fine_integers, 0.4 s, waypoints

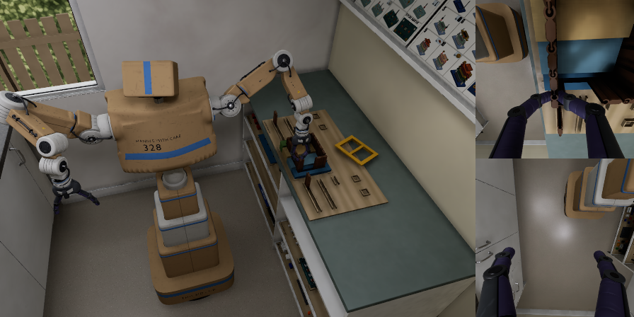R 255 -381 269, 0 0 -100, 0 100 0, 126, tips 0 -74 146, 0 74 147. L 115 609 107, 17 -3 -98, 2 100 -2, 2, tips 0 9 144, 0 -9 145. Base. Camera 1207 -3 1390, -66 18 -72, 27 96 -1
25533,-38081,26864,-5,-31396,-5,12610,0,-7439,14612,0,7364,14674,11532,60854,10721,238,29678,-367,226,0,939,14431,0,-947,14516,0,0,0

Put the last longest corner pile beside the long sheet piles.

25536,-38087,26861,-5,-31388,1,12610,0,-7436,14613,0,7360,14675,11511,60797,10191,241,29676,-358,0,0,-832,13460,0,1647,13021,-19,-15,0
